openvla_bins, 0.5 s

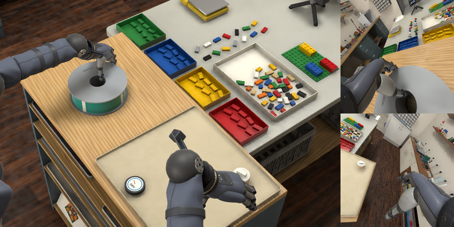R 118 204 1239, -3 67 74, 95 -21 22, 96, tips 15 -12 123, 21 106 124, 4 106 125, -13 107 122, -28 104 102. L -218 -150 1874, 7 66 75, -42 70 -58, 69, tips 15 -8 127, 21 -90 128, 4 -94 126, -12 -99 121, -27 -96 107. Camera 2218, 3 -67 -74

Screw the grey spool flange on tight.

128 128 128 128 128 128 255 128 128 128 128 128 128 128 128 128 128 128 128 128 128 128 128 126 129 128 128 128 150 127 138 127 128 125 127 128 126 128 128 130 128 129 129 129
